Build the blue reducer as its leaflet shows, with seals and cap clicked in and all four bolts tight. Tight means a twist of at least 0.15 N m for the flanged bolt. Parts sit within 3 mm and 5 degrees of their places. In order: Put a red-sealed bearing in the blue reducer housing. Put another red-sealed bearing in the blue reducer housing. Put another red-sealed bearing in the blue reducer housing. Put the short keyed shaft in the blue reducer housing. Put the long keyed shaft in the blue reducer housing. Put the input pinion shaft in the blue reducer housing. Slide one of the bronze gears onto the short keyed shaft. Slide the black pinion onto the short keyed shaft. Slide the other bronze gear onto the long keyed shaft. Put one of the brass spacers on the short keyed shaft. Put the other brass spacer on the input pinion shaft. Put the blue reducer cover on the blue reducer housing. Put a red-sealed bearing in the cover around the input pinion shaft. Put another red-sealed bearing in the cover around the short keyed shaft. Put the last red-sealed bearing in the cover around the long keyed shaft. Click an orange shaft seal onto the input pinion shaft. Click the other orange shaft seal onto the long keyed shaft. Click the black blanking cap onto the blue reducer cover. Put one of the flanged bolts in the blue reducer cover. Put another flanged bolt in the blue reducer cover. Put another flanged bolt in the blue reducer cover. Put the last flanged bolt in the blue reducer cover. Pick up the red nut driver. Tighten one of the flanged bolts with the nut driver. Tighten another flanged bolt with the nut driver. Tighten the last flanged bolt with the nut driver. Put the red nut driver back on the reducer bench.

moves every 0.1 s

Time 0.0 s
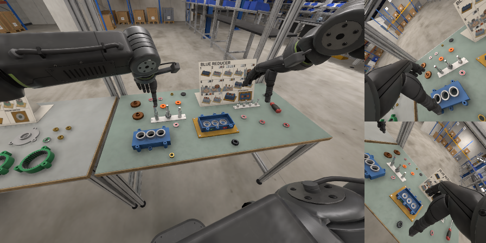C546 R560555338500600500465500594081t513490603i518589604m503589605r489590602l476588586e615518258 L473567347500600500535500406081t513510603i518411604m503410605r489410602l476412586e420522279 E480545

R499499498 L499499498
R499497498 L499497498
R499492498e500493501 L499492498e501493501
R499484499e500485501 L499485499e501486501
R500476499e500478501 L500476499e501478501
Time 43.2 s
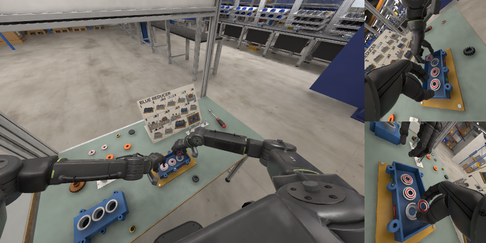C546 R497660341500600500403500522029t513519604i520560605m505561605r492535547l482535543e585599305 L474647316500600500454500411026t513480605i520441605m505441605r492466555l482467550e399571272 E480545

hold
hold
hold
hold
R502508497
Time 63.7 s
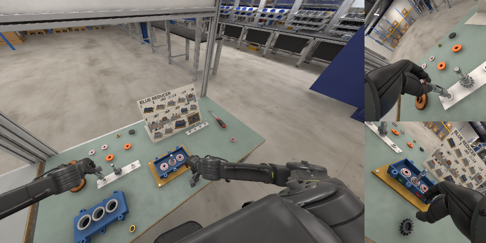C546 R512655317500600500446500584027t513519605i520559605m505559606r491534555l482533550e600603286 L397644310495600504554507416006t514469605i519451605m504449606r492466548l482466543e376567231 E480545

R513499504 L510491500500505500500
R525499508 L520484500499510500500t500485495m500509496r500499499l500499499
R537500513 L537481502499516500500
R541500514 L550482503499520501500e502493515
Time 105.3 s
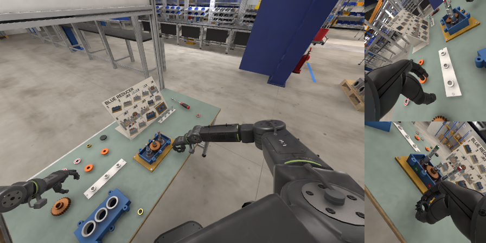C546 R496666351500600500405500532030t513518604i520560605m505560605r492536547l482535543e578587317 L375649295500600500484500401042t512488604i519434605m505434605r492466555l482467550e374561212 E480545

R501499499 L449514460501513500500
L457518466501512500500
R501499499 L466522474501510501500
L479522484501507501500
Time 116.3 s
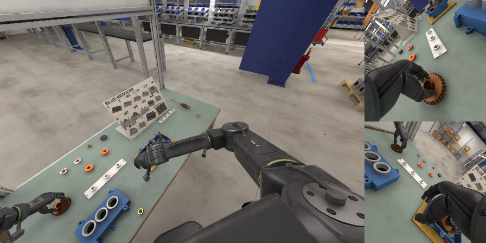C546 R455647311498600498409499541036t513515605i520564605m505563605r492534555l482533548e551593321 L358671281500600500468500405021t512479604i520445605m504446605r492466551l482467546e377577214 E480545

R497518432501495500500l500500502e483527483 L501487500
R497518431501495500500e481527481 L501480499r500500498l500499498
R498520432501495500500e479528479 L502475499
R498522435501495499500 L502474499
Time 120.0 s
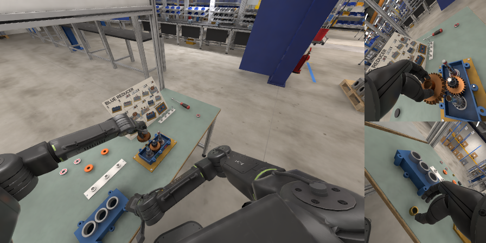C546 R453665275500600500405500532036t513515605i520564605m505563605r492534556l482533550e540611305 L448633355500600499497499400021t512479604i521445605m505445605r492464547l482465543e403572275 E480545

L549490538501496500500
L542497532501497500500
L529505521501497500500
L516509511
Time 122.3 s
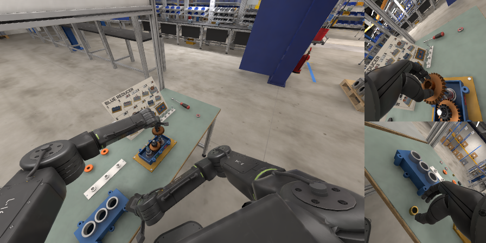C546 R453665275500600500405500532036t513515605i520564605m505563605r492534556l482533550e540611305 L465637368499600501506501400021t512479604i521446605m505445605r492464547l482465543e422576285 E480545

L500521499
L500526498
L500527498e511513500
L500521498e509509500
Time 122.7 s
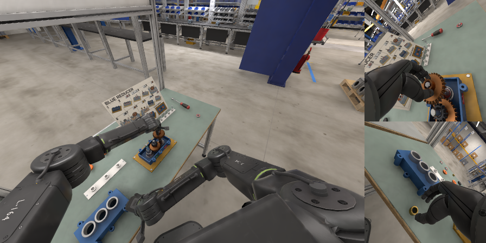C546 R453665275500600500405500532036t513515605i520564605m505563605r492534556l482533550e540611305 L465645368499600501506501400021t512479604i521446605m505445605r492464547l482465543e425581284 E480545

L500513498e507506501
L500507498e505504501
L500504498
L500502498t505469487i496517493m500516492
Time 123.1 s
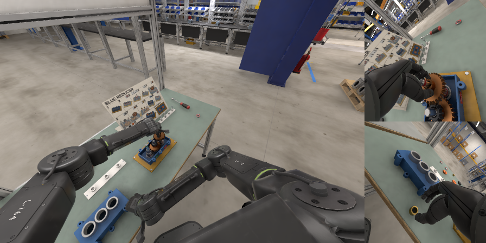C546 R453665275500600500405500532036t513515605i520564605m505563605r492534556l482533550e540611305 L465650368499600501506501400021t512479604i521446605m505445605r492464547l482465543e426582284 E480545

hold
hold
hold
L500499499
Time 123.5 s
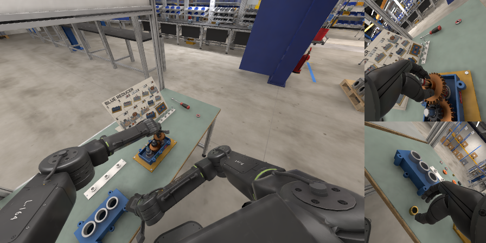C546 R453665275500600500405500532036t513515605i520564605m505563605r492534556l482533550e540611305 L465650368499600501506501400021t513479604i520445605m507445605r492464547l482465543e426583284 E480545

L500501499
L500502499
L501502498
L501502498
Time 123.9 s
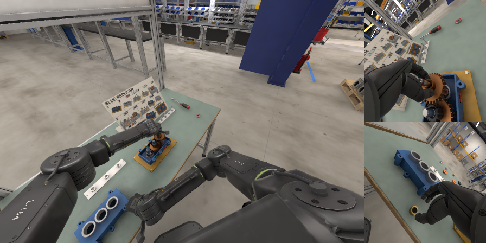C546 R453665275500600500405500532036t513515605i520564605m505563605r492534556l482533550e540611305 L465651368499600501506501400021t513479604i520445605m507445605r492464547l482465543e427583284 E480545

L500503498
hold
hold
hold
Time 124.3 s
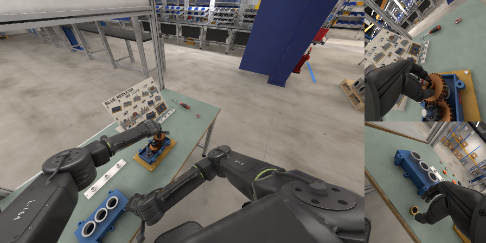C546 R453665275500600500405500532036t513515605i520564605m505563605r492534556l482533550e540611305 L465652369499600501506501400021t513479604i520445605m507445605r492464547l482465543e427584285 E480545

L500500498
L500499498
L500498498501496500500
L500498498501492500500
L500499498501489500500
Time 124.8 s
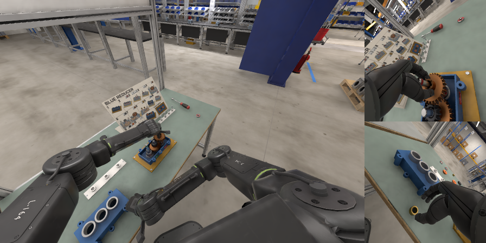C546 R453665275500600500405500532036t513515605i520564605m505563605r492534556l482533550e540611305 L465652369499600501511501401021t513479604i520445605m507445605r492464547l482465543e428584284 E480545

L500499498500489500500
L500499498500496500500
L500499498500503501500
L500499498500509500500
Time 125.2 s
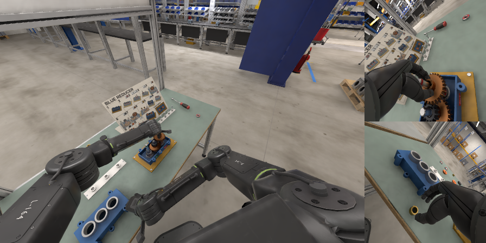C546 R453665275500600500405500532036t513515605i520564605m505563605r492534556l482533550e540611305 L465652369498600501515501401021t512479604i520445605m507445605r492464547l482465543e429584285 E480545

L499499498500511500500
L499499498500512500500
L500499498501512500500
L500499499501512500500
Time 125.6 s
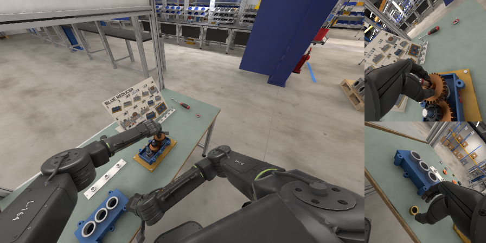C546 R453665275500600500405500532036t513515605i520564605m505563605r492534556l482533550e540611305 L465652368498600501503501400021t514479604i520445605m507445605r492464547l482465543e427584284 E480545

L500498499501511500500
L499499499500505500500
L499499499500498500500e502498502
L500500498500492500500e505500502
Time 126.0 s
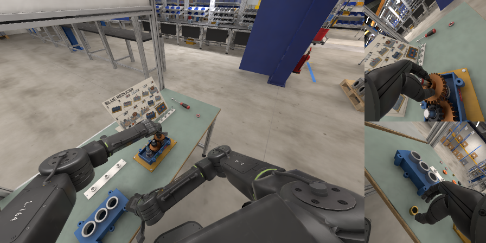C546 R453665275500600500405500532036t513515605i520564605m505563605r492534556l482533550e540611305 L465652369498600501496501400021t515479604i520445605m507446605r492464547l482465543e426584284 E480545

L500501498500489500500
hold
hold
hold
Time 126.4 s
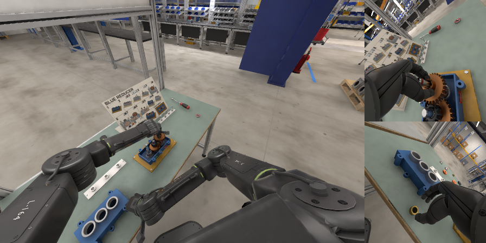C546 R453665275500600500405500532036t513515605i520564605m505563605r492534556l482533550e540611305 L465652369498600501506501400021t513479604i520445605m507445605r492464547l482465543e427584285 E480545

hold
L500500498
L500499498500499500500
L500498498500496500500
L500498498501492500500
L500499498501489500500
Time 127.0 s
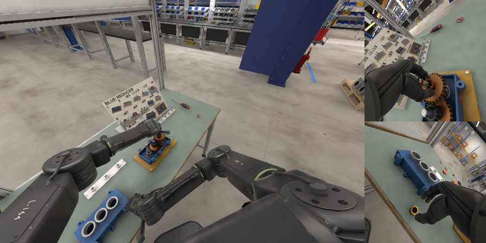C546 R453665275500600500405500532036t513515605i520564605m505563605r492534556l482533550e540611305 L465652369498600501509501400021t513479604i520445605m507445605r492464547l482465543e428584284 E480545

L500499498501488500500
L500499498500488500500
L500499498500489500500
L500499498500495500500
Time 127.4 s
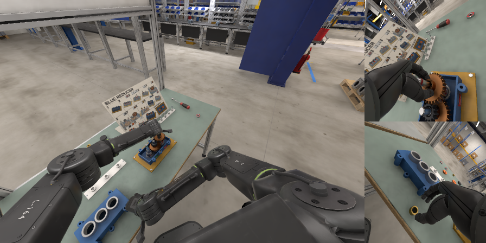C546 R453665275500600500405500532036t513515605i520564605m505563605r492534556l482533550e540611305 L465652368498600501523501403021t512479604i520445605m507445605r492464547l482465543e430585285 E480545

L501497499501503500500
L500496499500509500500
L500496498500511500500
L500497498500512500500e494495501
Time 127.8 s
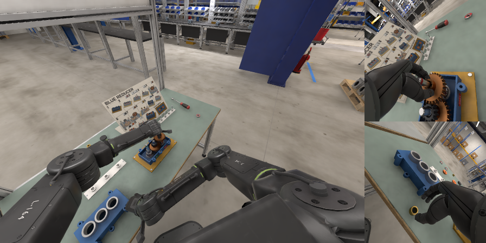C546 R453665275500600500405500532036t513515605i520564605m505563605r492534556l482533550e540611305 L465652368498600501517501401021t513479604i520445605m507445605r492464547l482465543e429585284 E480545

L500497498500512500500
L500497499500512500500
L500497499500512500500
L500497499501513500500
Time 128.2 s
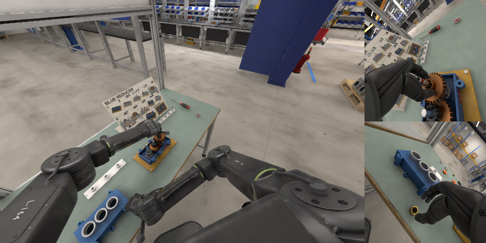C546 R453665275500600500405500532036t513515605i520564605m505563605r492534556l482533550e540611305 L465652368498600501503501400021t514479604i520445605m507445605r492464547l482465543e427583284 E480545

L500497499501513500500
L500498498500512500500
L500498498500511500500
L500498498500505500500
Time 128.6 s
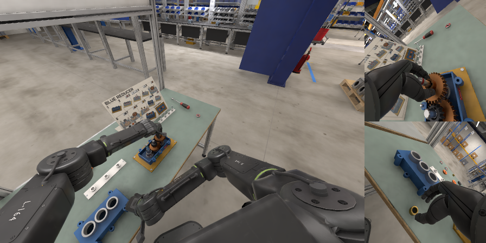C546 R453665275500600500405500532036t513515605i520564605m505563605r492534556l482533550e540611305 L465652368498600501490501401021t516479605i520445605m507446605r492464547l482465543e425583284 E480545

L500498498500497500500
L500498498500491500500
L500498498500489500500
L500499499500488500500t499468487i498517494m498515493
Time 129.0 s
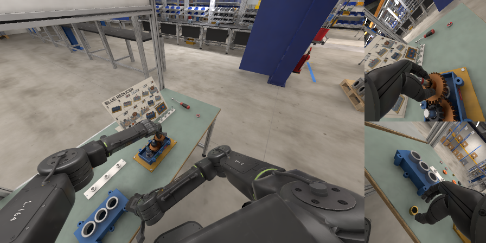C546 R453665275500600500405500532036t513515605i520564605m505563605r492534556l482533550e540611305 L465652368498600501495501400021t516479605i520445605m507446605r492464547l482465543e426583284 E480545

L500500499501489500500
L500500498501492500500
L500499498
L501498498500498500500
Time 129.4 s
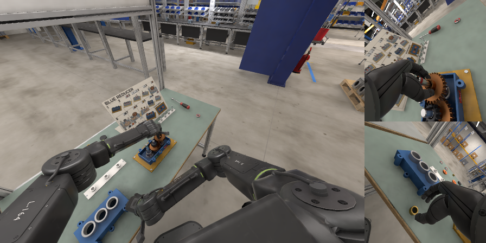C546 R453665275500600500405500532036t513515605i520564605m505563605r492534556l482533550e540611305 L465652368498600502505502400021t513479604i522445605m507446605r492464547l482465543e427584284 E480545

hold
hold
hold
L500501498
L500505498
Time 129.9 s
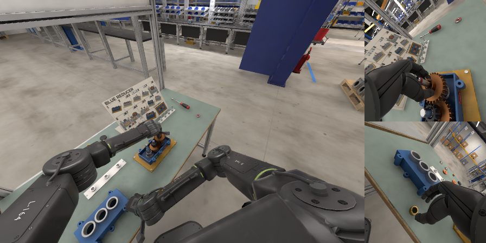C546 R453665275500600500405500532036t513515605i520564605m505563605r492534556l482533550e540611305 L465653368498600501506502400021t513479604i522445605m507445605r492464547l482465543e427584284 E480545

L500506498
L500505499
Lt503469487
hold
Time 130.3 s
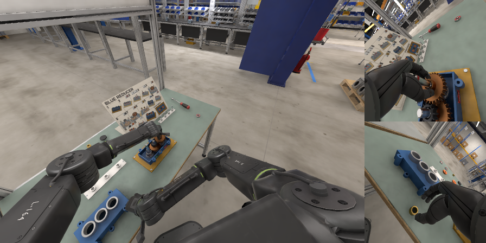C546 R453665275500600500405500532036t513515605i520564605m505563605r492534556l482533550e540611305 L465655369498600501506502400021t513479604i522445605m507446605r492464547l482465543e429586284 E480545

L500499498
hold
hold
R500508499 L500500498500501500500t503476492i497512496m498512495
R499517499 Lt501491499i499504499m499504499
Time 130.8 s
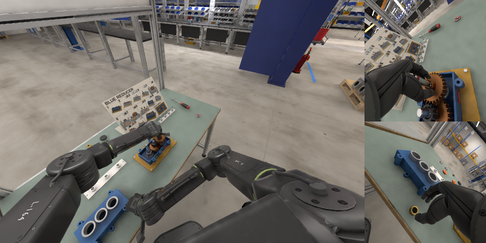C546 R453665275500600500405500532036t513515605i520564605m505563605r492534556l482533550e540611305 L465655369498600502506502400021t513479604i522445605m507446605r492464547l482465543e428586284 E480545

R499523499e499505494 Lt500501500i500499500m500499500
R499524499e499505494 L500498499t500501500i500499500
R500521499e500505495 L500489499500499500500t500501500i500498500m501498500e497492503
R500516499t500504500i500497500m500497500e500504496 L500476499t500502500i500498500m501498500
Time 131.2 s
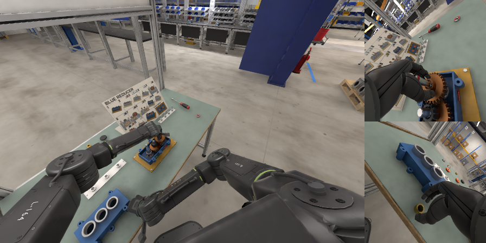C546 R452673275500600500405500532036t513515605i520564605m505563605r492534556l482533550e540613303 L465654369498600501506502400026t513482605i522443605m507443606r492464547l482465543e428585284 E480545

R501510499501500501500t500509500i500491500m500492500 L500463499t500504500i500495500m500494500r500501501l500501501
Rt500512500i500488500m500488500 L500457498t500505499i499494500m499493499r500500503
Rt500505499i500497500m500498500 L496463497t500503500m499495500r500502505l500501504
R500502500500500500500t501511497i499496498m500496498r500500498l501500498 L490474495t499500500i499498500m499498500r500501503
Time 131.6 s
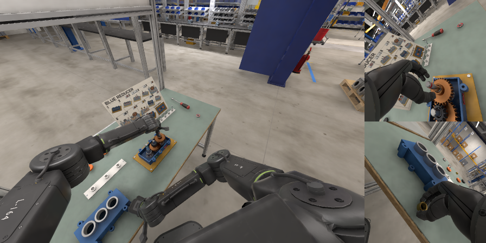C546 R452675275500600501405499531020t512522605i520555606m505555606r492534556l482533550e540614302 L464642369498600502506502400037t513486604i521437605m506437605r492465550l482466545e423579285 E480545

Rt501514496i499495498m500495497 L479492491499500499500i499499500
R499501500t501512497m500494498r500500497 L470507488r500500502l501501503
Rl501500498 L464517486498500499500
Rr500500498 L465520487e479505487
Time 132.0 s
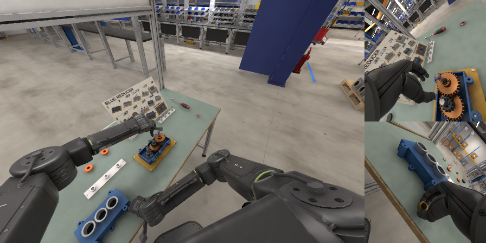C546 R452675275500600500405500531018t513524604i520554605m505555605r492534553l483533548e540614302 L456642366499600501506501400036t512485605i520436605m506436605r492466553l482467549e416579282 E480545

Rr500500498l500500498 L472517489r500500502l500500501
Rr500500498l500500498 L481512492l500500501
R501498499 L489507494
R501494499r500500498l500501498 Lr500501501
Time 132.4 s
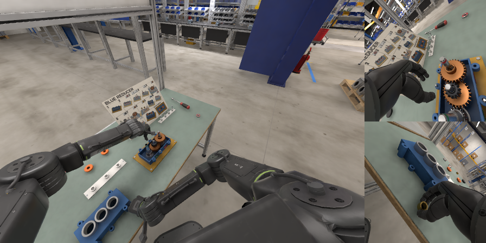C546 R452675275500600500405500531018t512524604i520554605m505555605r492534551l482533545e540614302 L449647363499600500506500400036t512485605i520436605m506436605r492466555l482467550e411580279 E480545

R501487499
R501481500
R501478499r500501498l500501499 L501499499
R501479499
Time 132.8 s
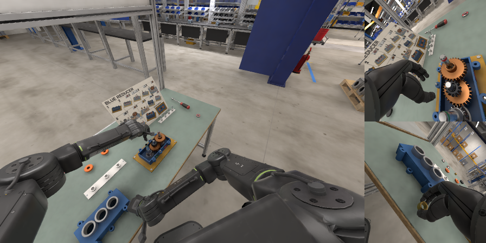C546 R452670275500600500405500532018t513524604i520554605m505555605r492534549l482534544e540613304 L448647362499600500506500400036t512485605i520436605m506436605r492467556l482467550e411580278 E480545

R501486499
hold
Rr499501499l500501499
R500498499
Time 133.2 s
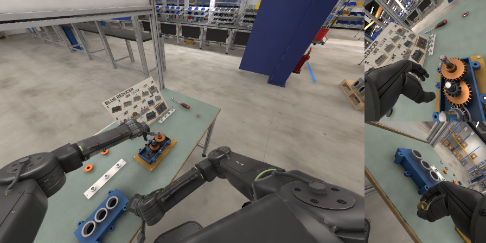C546 R453667275500600500405500532018t513524604i520554605m505555605r492535547l482535543e540612305 L448647363499600500506500400036t512485605i520436605m506436605r492467556l482467550e411580278 E480545

hold
hold
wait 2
R499500499 L501499500
hold
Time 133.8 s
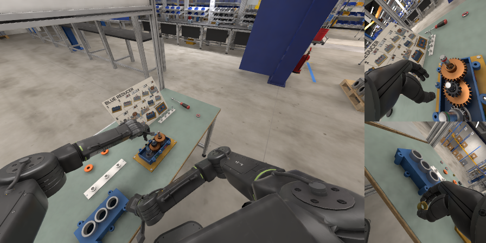C546 R452666275500600500405500531018t513524604i520554605m505555605r491535547l482535542e540612305 L448647363499600500506500400036t512485605i520436605m506436605r492467556l482467550e411580278 E480545

hold
hold
hold
R501488499e498493506 L501488499
R501474499e497489510 L501477499
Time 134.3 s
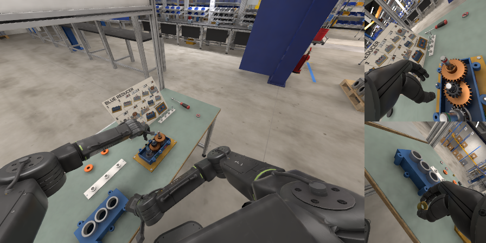C546 R452665275500600500405500532018t513524604i520554605m505555605r491535547l482535542e540612305 L449646363499600500506500400036t512485605i520436605m506436605r492467556l482467550e411579278 E480545

R501458499e495484514 L501466499
R500448500e493482516 L501463498
R500446499 L501467499
R501450499 L501475499
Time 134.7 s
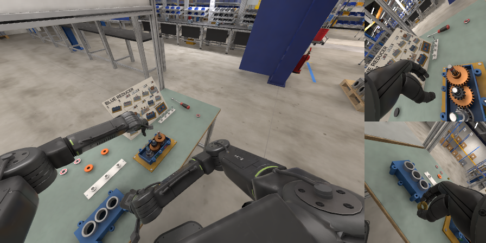C546 R452651275499600500405499532018t513524604i520554605m505555605r491535547l482535542e538607309 L449636363499600500506500400036t512485605i520436605m506436605r492467556l482467550e408574278 E480545

R501462499e491483512 L501485499
R501473499e492484512
R501485499e494488509
hold
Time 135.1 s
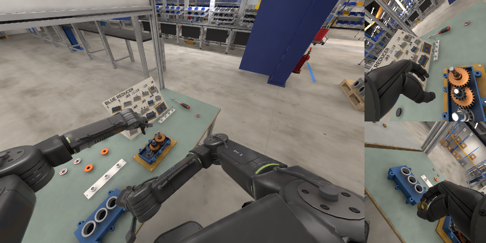C546 R452640275499600500405499532018t513524604i520554605m505555605r491535547l482535542e535602313 L449632363499600500506500400036t512485605i520436605m506436605r492467556l482467550e408572278 E480545

hold
hold
hold
B502499500
B509497500
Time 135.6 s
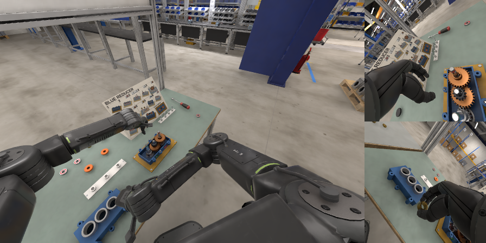C546 R452640275500600501405500532018t513524604i520554605m505555605r491535547l482535542e535601314 L449632363499600500506500400036t512485605i520436605m506436605r492467556l482467550e408572279 E480545

B518495500
B528492500
L500502503 B536490501
B543488501
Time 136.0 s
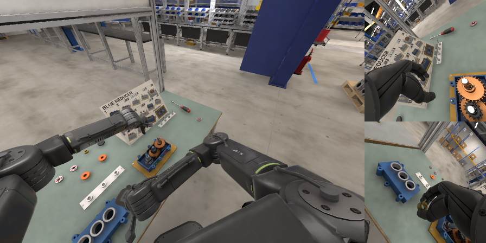C546 R452640276500600500405500532018t513524604i520554605m505555605r491535547l482535542e535601312 L448632363499600500506500400036t512485605i520436605m506436605r492467556l482467550e408572277 E480545

B547486501
B550485501
R502499498500500500500 B551486501
R501499498 B550486500
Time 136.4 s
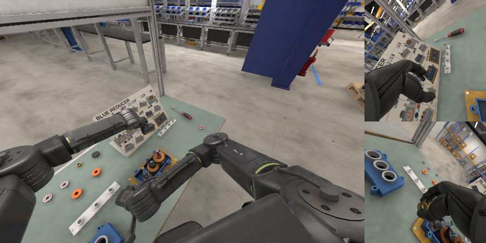C546 R452640275500600500405500532018t513524604i520554605m505555605r491535547l482535542e535601310 L448632363499600500506500400036t512485605i520436605m506436605r492467556l482467550e408572275 E480545

B547486500
B542488501
B535490501
B527492500
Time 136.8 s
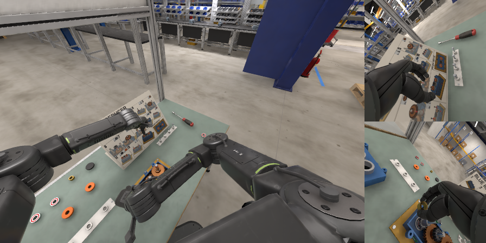C546 R452640274500600500405500532018t513524604i520554605m505555605r491535547l482535542e535601310 L449632362499600500506500400036t512485605i520436605m506436605r492467556l482467550e408572275 E480545

B517495500
B508498500
hold
hold
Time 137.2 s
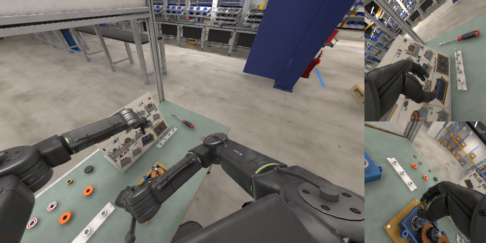C546 R452640274500600500405500532018t513524604i520554605m505555605r491535547l482535542e535601312 L449632362499600500506500400036t512485605i520436605m506436605r492467556l482467550e407572277 E480545

hold
hold
hold
hold
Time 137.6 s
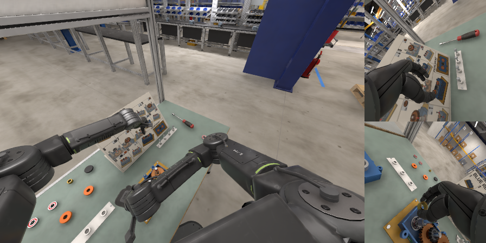C546 R452640275500600500405500532018t513524604i520554605m505555605r491535547l482535542e535601313 L449632363499600500506500400036t512485605i520436605m506436605r492467556l482467550e408572278 E480545

hold
hold
R501499498
hold
hold
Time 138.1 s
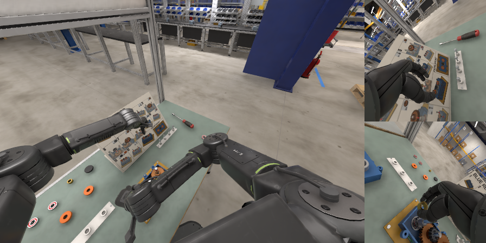C546 R452640275500600500405500532018t513524604i520554605m505555605r491535547l482535542e535601313 L449632363499600500506500400036t512485605i520436605m506436605r492467556l482467550e408572278 E480545

E507504
E529515
E556530
Rt500510497m500494498r500501500 E575539
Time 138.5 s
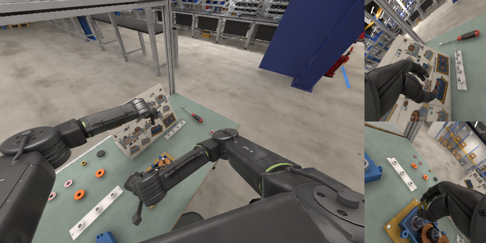C550 R459639282500600500410500544018t513524604i520554605m505555605r491535547l482535542e546600309 L467631369499600500493500400036t512485605i520436605m506436605r492467556l482467550e415571291 E488550

E572538
E549525
hold
hold
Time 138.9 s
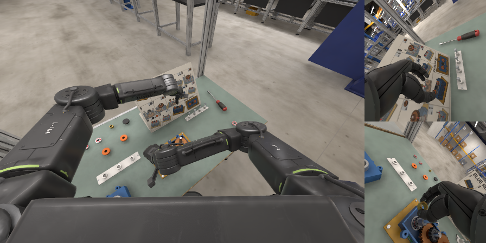C556 R470637291500600500422500562018t512524604i520554605m505555605r491536547l482535542e561598299 L497629375499600500472500404036t512485605i520436605m506436605r492467556l482467550e429569309 E500556

hold
hold
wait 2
R509499509500497500500e513483510 L491501490
R520499521500493500500e527471514 L481503480500499500500
